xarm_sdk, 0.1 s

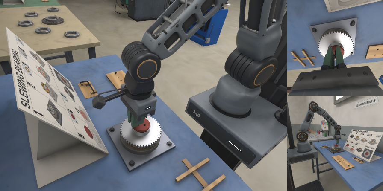R 454 -68 108, 0 0 -100, -1 -100 0, 9. Base. Camera 652 214 482, -47 -61 -63, -83 55 8
arm.set_servo_cartesian([454.2, -67.9, 108.2, 179.8, 0.0, -0.5])
arm.set_gripper_position(78)
base.move(0.0, 0.0, 0.0)

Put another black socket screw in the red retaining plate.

arm.set_servo_cartesian([454.3, -67.9, 106.5, 179.8, -0.1, -0.5])
arm.set_gripper_position(53)
base.move(-0.1, 0.0, 0.0)
